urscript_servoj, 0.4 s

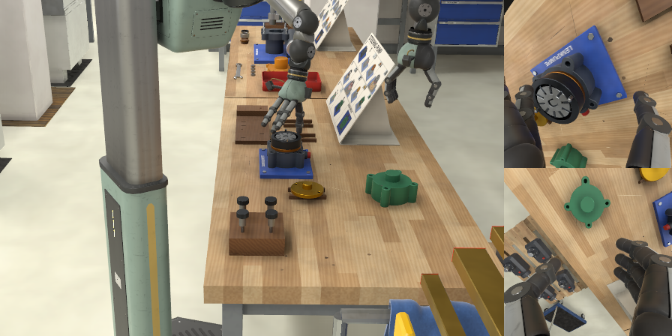R joints 109 42 -122 95 -71 14 16, 551 -291 257, -4 0 -100, -56 83 3, 75, tips 0 -47 145, 23 45 146, 0 45 147, -23 45 147. L joints 82 18 -116 98 -59 4 14, 390 36 92, -26 -13 -96, 86 41 -29, 126, tips 0 74 145, 23 -103 129, 0 -82 144, -23 -102 129. Torso joints 921. Base. Camera -657 -1524 806, 47 78 -41, 86 -51 1
servoj([1.8991, 0.7393, -2.1377, 1.6498, -1.2342, 0.2454, 0.2845]) # right
rq_move(104) # right
set_thumb([0.000, -0.047, 0.145]) # right
set_index([0.023, 0.045, 0.146]) # right
set_middle([0.000, 0.045, 0.147]) # right
set_ring([-0.023, 0.045, 0.147]) # right
servoj([1.4311, 0.3168, -2.0218, 1.7107, -1.0215, 0.0785, 0.2459]) # left
rq_move(0) # left
set_thumb([0.000, 0.074, 0.145]) # left
set_index([0.023, -0.103, 0.129]) # left
set_middle([0.000, -0.082, 0.144]) # left
set_ring([-0.023, -0.102, 0.129]) # left
set_torso([0.921])
set_base([0.000, 0.000, 0.0000])

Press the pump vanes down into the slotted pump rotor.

servoj([1.8967, 0.7340, -2.1385, 1.6401, -1.2339, 0.2491, 0.2808]) # right
rq_move(105) # right
set_index([0.023, 0.046, 0.146]) # right
set_middle([0.000, 0.046, 0.147]) # right
set_ring([-0.023, 0.046, 0.147]) # right
servoj([1.4292, 0.3096, -2.0239, 1.7125, -1.0211, 0.0636, 0.2533]) # left
set_thumb([0.000, 0.076, 0.145]) # left
set_middle([0.000, -0.075, 0.146]) # left
set_base([-0.001, 0.000, -0.0007])
